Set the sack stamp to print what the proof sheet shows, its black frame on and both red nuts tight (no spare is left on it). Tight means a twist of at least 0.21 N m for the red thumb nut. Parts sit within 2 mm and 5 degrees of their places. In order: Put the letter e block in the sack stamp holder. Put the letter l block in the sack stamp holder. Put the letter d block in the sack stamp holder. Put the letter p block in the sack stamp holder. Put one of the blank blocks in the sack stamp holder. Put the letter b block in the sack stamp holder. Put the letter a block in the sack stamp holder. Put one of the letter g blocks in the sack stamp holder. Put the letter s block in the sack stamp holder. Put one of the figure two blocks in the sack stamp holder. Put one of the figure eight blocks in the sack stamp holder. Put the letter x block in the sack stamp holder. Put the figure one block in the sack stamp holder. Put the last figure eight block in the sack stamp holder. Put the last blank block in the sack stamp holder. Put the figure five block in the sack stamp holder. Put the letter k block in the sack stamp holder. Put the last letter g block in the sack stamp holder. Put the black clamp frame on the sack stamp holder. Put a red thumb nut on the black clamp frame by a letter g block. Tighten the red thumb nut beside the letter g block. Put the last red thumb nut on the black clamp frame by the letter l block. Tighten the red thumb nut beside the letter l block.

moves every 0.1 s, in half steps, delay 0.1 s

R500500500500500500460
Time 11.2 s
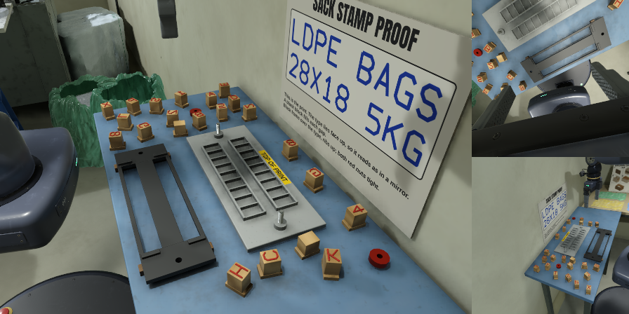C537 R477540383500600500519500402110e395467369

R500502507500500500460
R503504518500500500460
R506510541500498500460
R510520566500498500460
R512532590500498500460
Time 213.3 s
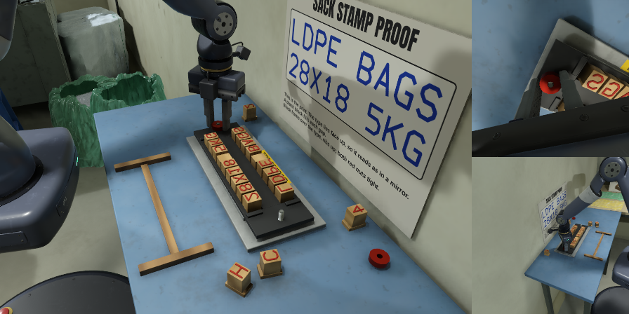C537 R491609425500600500586500449028e443486397

R495500497500620500500
R495500497500618500500
R494500499500618500500
R494500499502618501500
R494500499502620501500
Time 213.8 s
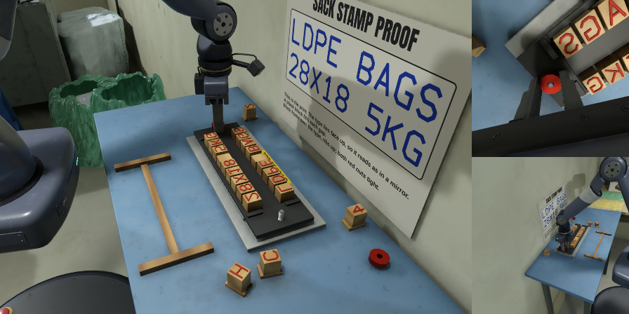C537 R491609424501600500493500400028e443486397

R494500499502618501500
R496500500502618501500
R496500500502618501500
R496498500502618501500
R496498500502618501500
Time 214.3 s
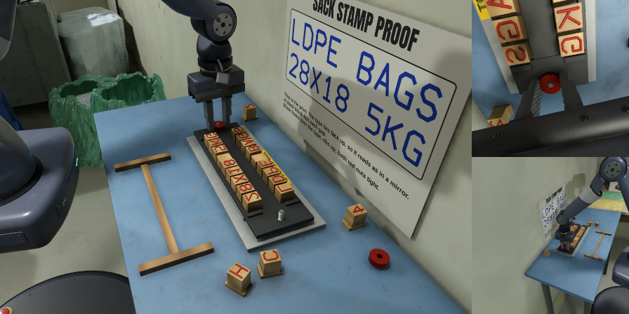C537 R491609424501600500407500462028e443486397

R497498501502618501500
R497498501500618500500
R497498501500620500500
R498498499500586500500
R498498499500538500500
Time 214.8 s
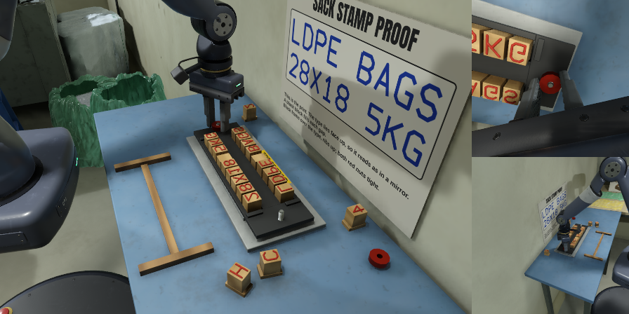C537 R490609424500600499423500564028e443486397

hold
hold
R498498499500500500514
R498498499500500500508
hold
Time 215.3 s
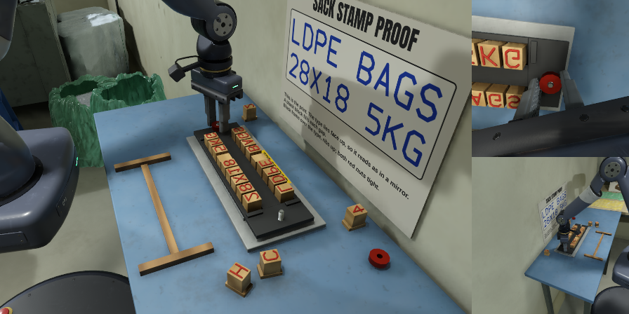C537 R490609424500600499429500570034e443486397

hold
hold
hold
hold
hold
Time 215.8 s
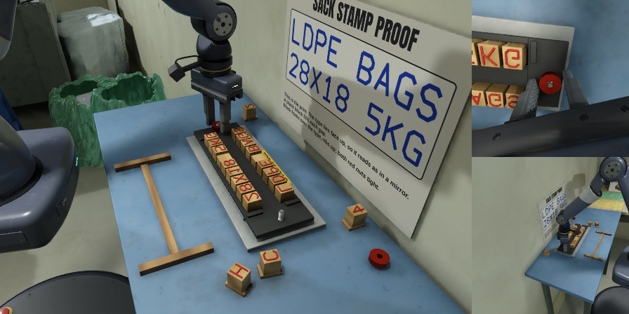C537 R490609424500600499429500570036e443486397

R498500499501490498500
R498500499500452500500
R498498499500412500500
R501498498502396501500
R501498498502392501500
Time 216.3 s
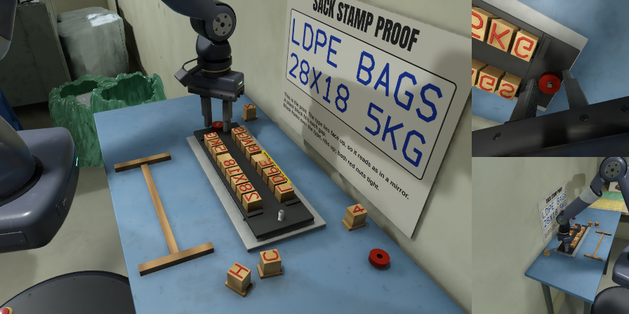C537 R490609425500600500406500533036e443486397

R499500497500390500500
R498500499500390500500
R498498499500392500500
R498498499500392500500
R498498499500392500500
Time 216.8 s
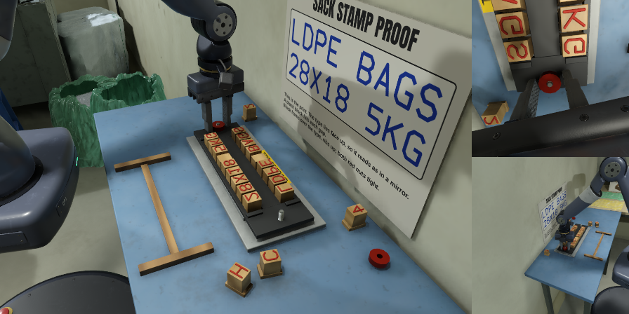C537 R490609424500600500423500437036e443486397

R501498498500392500500
R501498498500390500500
R498500499500390500500
R498500499500390500500
R499498497500392500500
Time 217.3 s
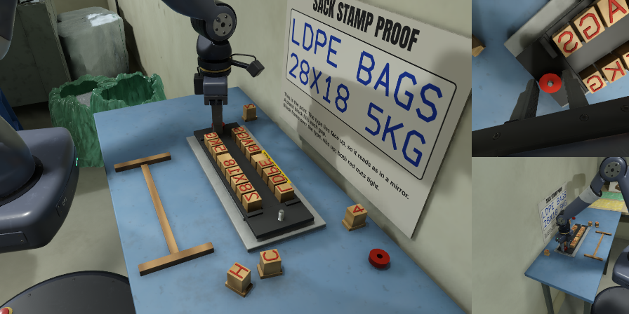C537 R490609425500600500513500401036e443486397

R499498497500390500500
R498498499500392500500
R500498500500392500500
R500498500500402500480
R498498499500440500500
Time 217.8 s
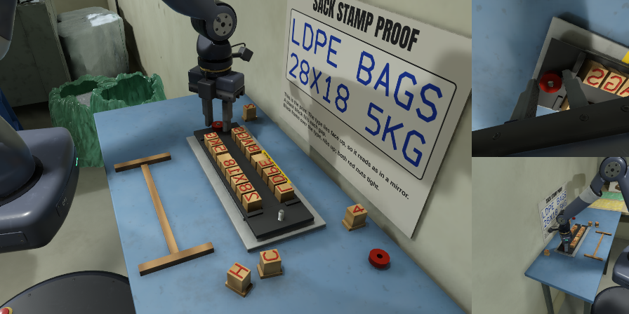C537 R490609425500600500591500459036e443486397

hold
hold
R498498499500512500500
R498498499500550500500
R498498499500588500500
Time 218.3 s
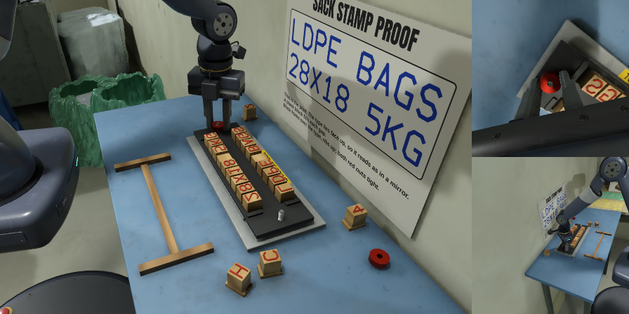C537 R491609425500600500594500467028e443486397

R497498498500606500500
R497500498500608500500
R497500498500608500500
R497500498500608500500
R497500498500608500500
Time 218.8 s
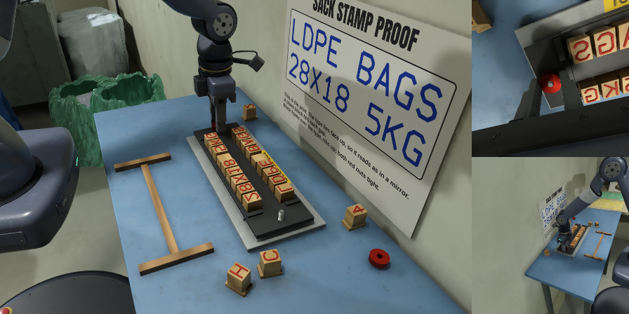C537 R491609425500600500524500403028e443486397

R497500498500606500500
R496500500500610500500
R496500500500604500500
R496500500502572501500
R497500501502544501500
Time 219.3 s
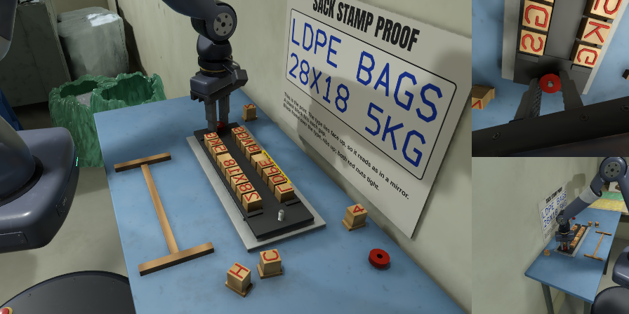C537 R491609424500600500434500425028e443486397

R498500499500536500500
R498500499500532500500
R498500499500532500500
R498500499500532500500
R497500498500532500500
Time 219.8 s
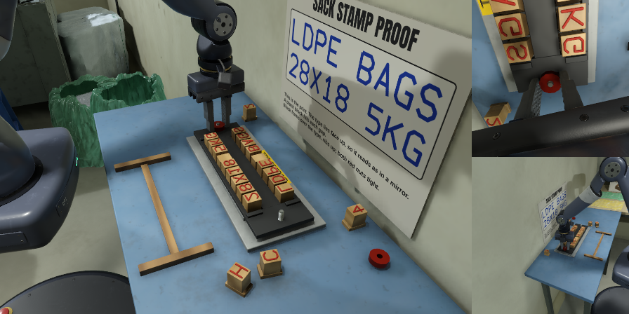C537 R491609424500600500413500451028e443486397

R497500498500530500500
R497500498500532500500
R497500498502532501500
R497500498502532501500
R497500498500532500500
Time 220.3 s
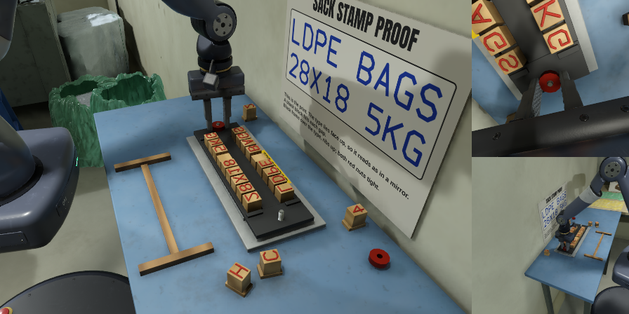C537 R491609425500600500402500479027e443486397

R498500496500532500500
R498500496500532500500
R498500496499534502500
R498500496499532502500
R498500496500524500500
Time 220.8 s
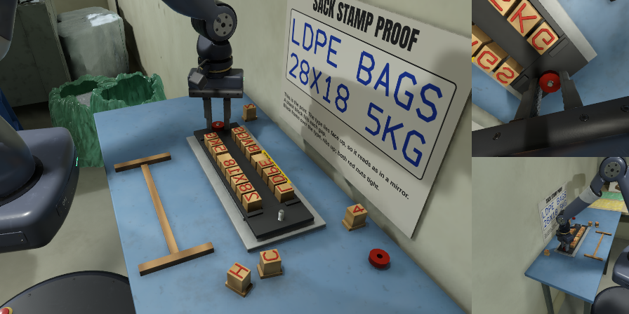C537 R491609425500600500400500509027e443486397

R497500498500516500500
R498498499500494500500
hold
hold
hold
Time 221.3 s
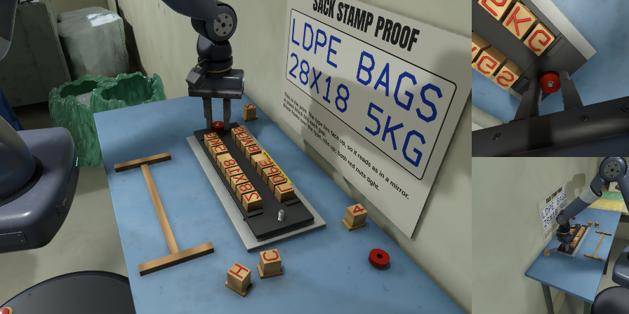C537 R491609425500600500401500513027e443486397

hold
R498498499500506500500
R498498499500516500500
R499498497500520500500
R499498497500522500500
hold
R498498499500506500500
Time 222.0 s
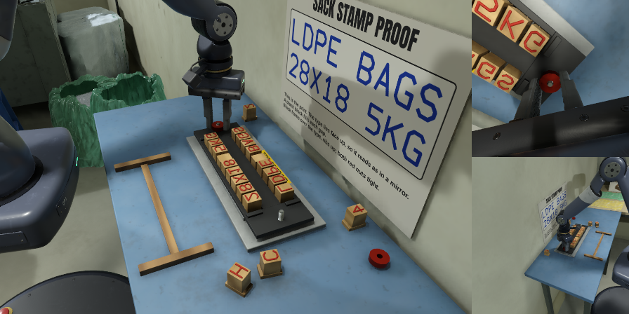C537 R491609425500600500403500525028e443486397

hold
hold
hold
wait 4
R498498499500510500500
R497498501500518500500
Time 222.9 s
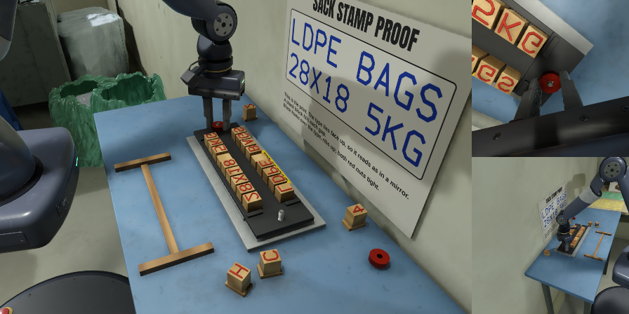C537 R491609425500600500404500527028e443486397

R498498499500514500500
hold
R497498498
hold
R497498498500504500500
R497498498500512500500
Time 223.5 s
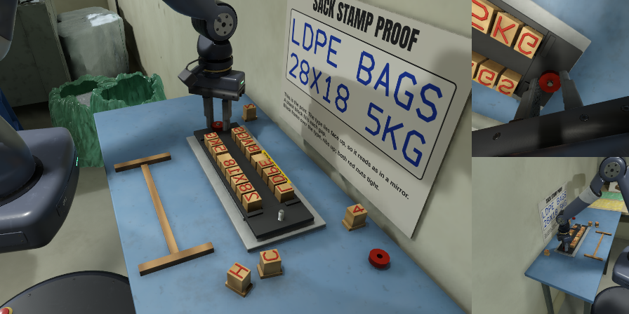C537 R491609425500600500406500535028e443486397

R497498498502518501500
R497498498502514501500
R497498498500506500500
hold
hold
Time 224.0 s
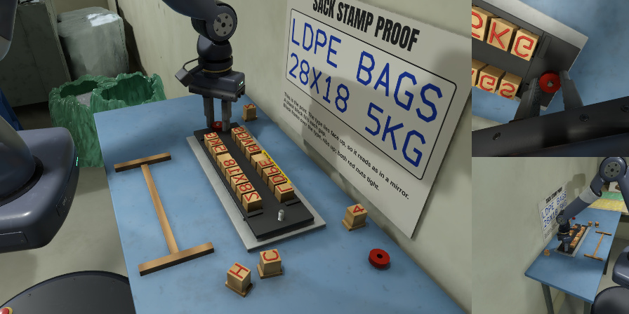C537 R491609425500600500410500543028e443486397

R496498500500510500500
R496498500500518500500
R497498498500514500500
hold
hold
R497498498500500500515
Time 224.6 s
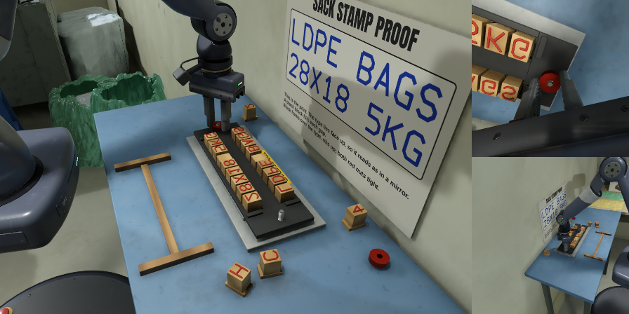C537 R491609425501600500414501551028e443486397

R497498498500500500508
R498498499
hold
R500500500502492501500
R498500499502454501500
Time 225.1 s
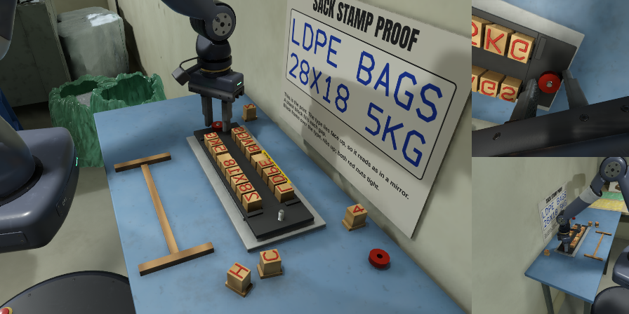C537 R490609425501600500414501551036e443486397

R499500497500412500500
R499498497500392500500
R500498500500388500500
R500498500500390500500
R499500497500390500500
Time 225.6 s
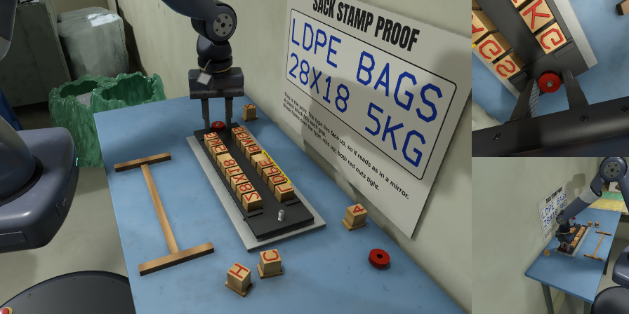C537 R490609425500600500403500477036e443486397

R499500497500390500500
R498500499500388500500
R498498499500388500500
R498498499500396500480
R498498499500434500500
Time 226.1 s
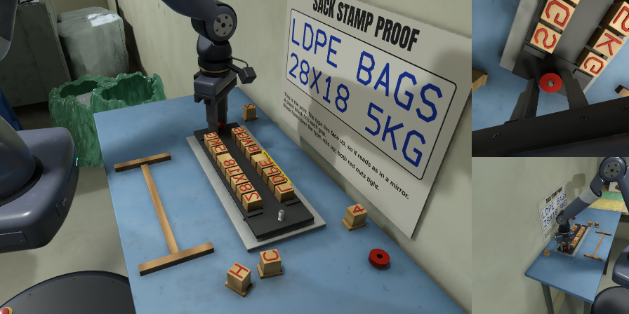C537 R490609425500600500470500405036e443486397

R498498499500476500500
hold
R500498500500502500500
R500498500500514500500
R502498501500526500500
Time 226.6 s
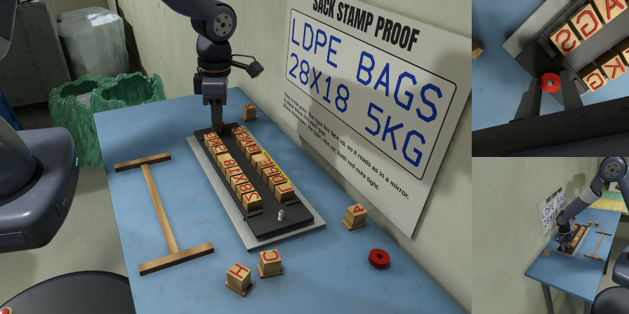C537 R490609425500600500499500400028e443486397

R500498500503532499500
R500498500503534499500
R500498500500536500500
R498498499500498500500
hold
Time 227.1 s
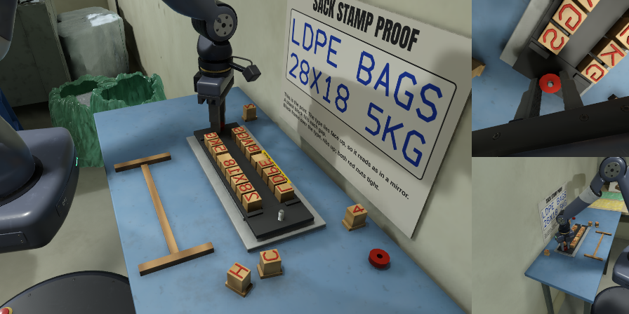C537 R491609425500600500472500404028e443486397

hold
hold
hold
R500500500500508500500
R500500500500516500500
R498500499500522500500
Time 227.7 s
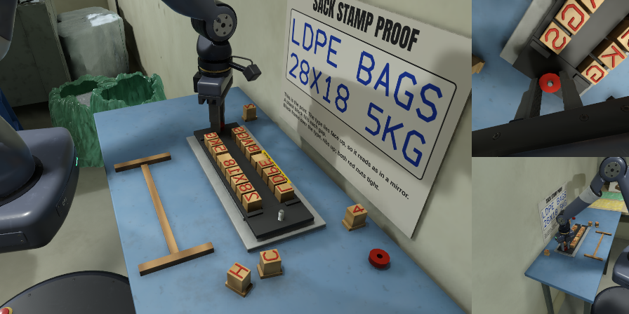C537 R490609425500600500478500402027e443486397

R499500497500522500500
R499498497500514500500
hold
hold
hold
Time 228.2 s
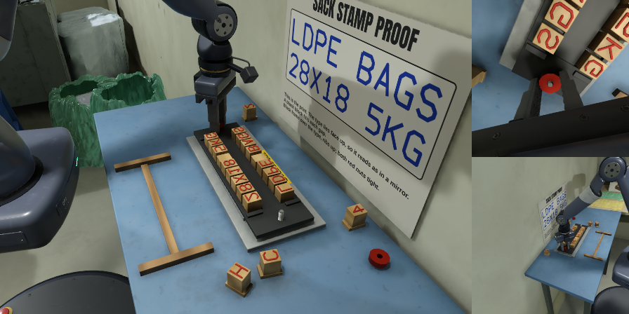C537 R490609425500600500465500406028e443486397

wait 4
R499498497500512500500
R499498497500520500500
R498498496500514500500
hold
R498498496500502500500
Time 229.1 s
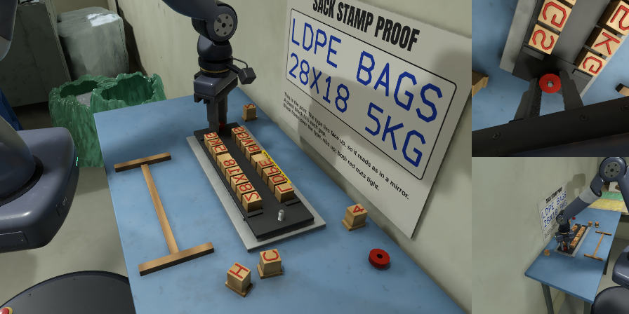C537 R490609425500600500457500410028e443486397

hold
R498498496500502500500
R499498497500510500500
R499498497500518500500
R500498496500514500500
hold
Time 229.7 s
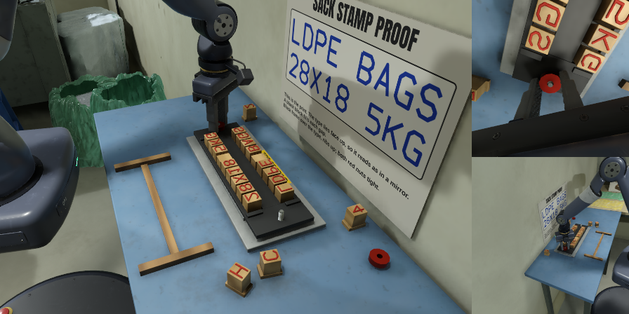C537 R491609425500600500450500414028e443486397

hold
R499498497500510500500
R499498497500518500500
hold
R498498496500504500500
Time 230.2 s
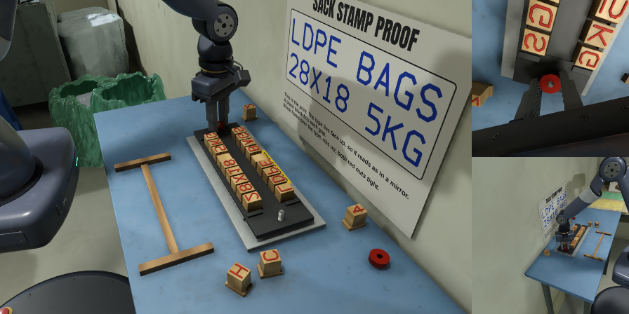C537 R491609424500600500442500418027e443486397

hold
hold
R497498498500514500500
R497500498500526500500
R499500497500532500500
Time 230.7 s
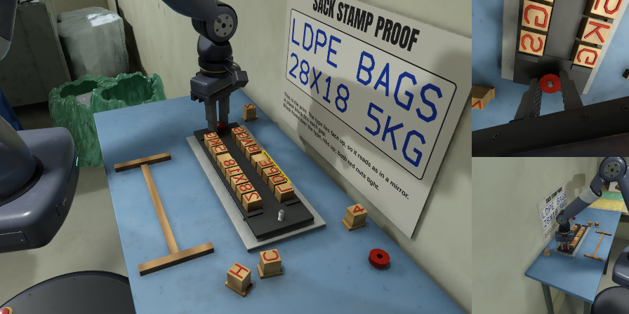C537 R491609425500600500436500423028e443486397

R499498497500496500500
hold
hold
R498498499500500500500
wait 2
R498498499500508500500
R497500498500516500500
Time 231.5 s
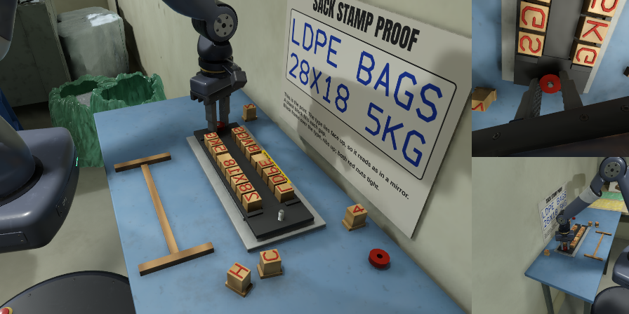C537 R491609424500600500436500423027e443486397

R498498499500522500500
R499498497500522500500
R499498497500514500500
hold
hold
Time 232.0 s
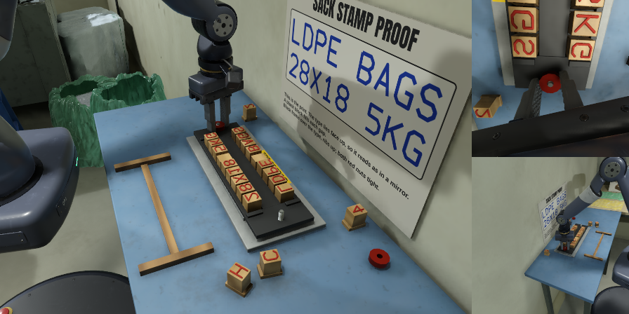C537 R491609425500600500425500433028e443486397

R499500497500512500500
R499500497500520500500
R498500499500516500500
hold
hold
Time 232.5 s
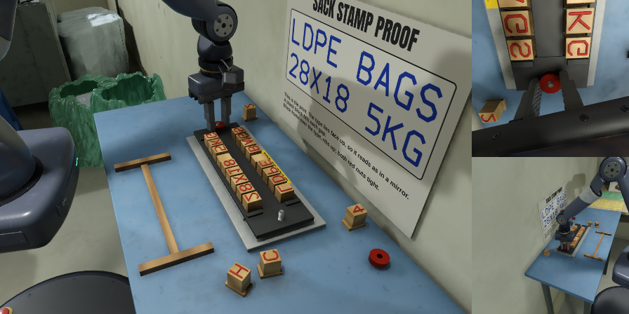C537 R491609424500600500419500441028e443486397

R498500499500510500500
R498500499500518500500
R499500497500514500500
hold
hold
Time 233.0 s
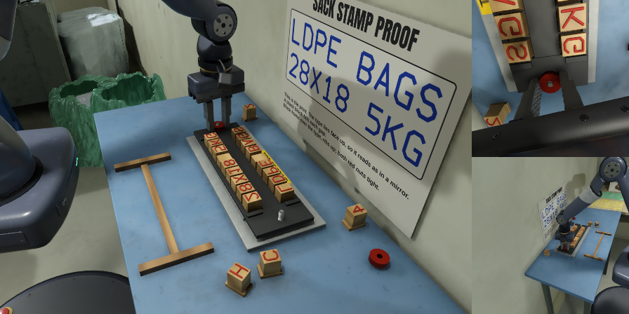C537 R491609425500600500414500448028e443486397

R499498497500510500500
R498498499500518500500
hold
R498498499500504500500
hold
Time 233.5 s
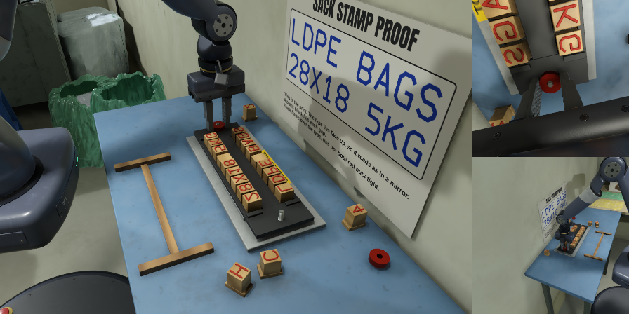C537 R491609425500600500410500456028e443486397

hold
R499498497501500498514
R499498497501500498508
hold
hold
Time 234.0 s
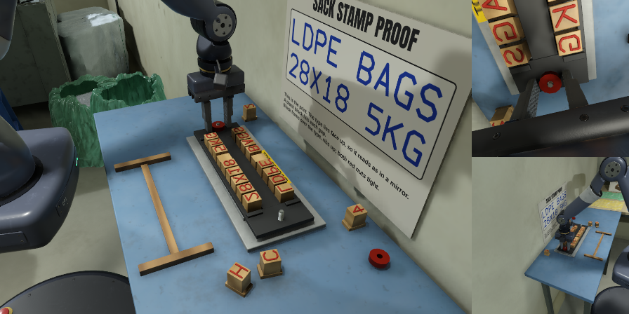C537 R491609424501600500410501456035e443486397

R498500499500480500500
R498498499499442502500
R498498499499416502500
R498498499500410500500
R498500499501408498500
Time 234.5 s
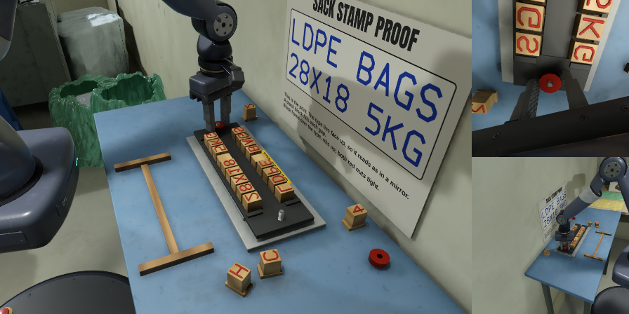C537 R490609424500600500439500421035e443486397

R499500497500406500500
R501498498500430500480
R500498500500466500500
hold
hold
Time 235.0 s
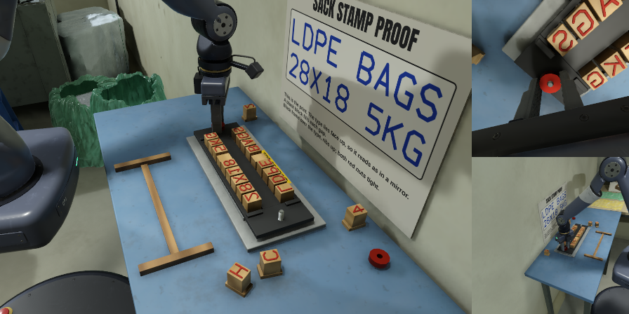C537 R490609425500600500493500400028e443486397

R498498499500506500500
R498498499500520500500
R498498499500530500500
R499498497500532500500
R498498499500500500500
